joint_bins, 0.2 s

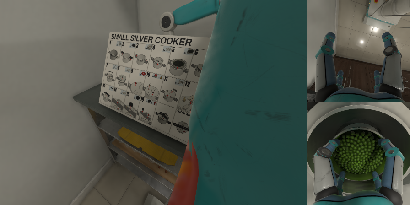R joints 10 87 -27 89 88 -72 -16, 351 -605 83, 1 0 -100, 94 34 1, 113, tips 0 -63 124, 63 0 124, 0 63 124, -63 0 124. L joints 62 82 -70 140 -97 79 -48, 299 297 162, 0 0 -100, -50 -87 0, 126, tips 0 73 123, 73 0 123, 0 -73 123, -73 0 123. Torso joints 509. Base. Head -60 38. Camera 119 -75 296, 39 -68 -62, -87 -50 0

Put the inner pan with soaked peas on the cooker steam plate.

128 127 127 127 127 129 128 255 128 128 128 128 128 128 128 128 128 128 128 128 128 128 128 128 128 128 128 255 128 128 128 128 128 128 128 128 128 128 128 128 128 128 128 128 128 128
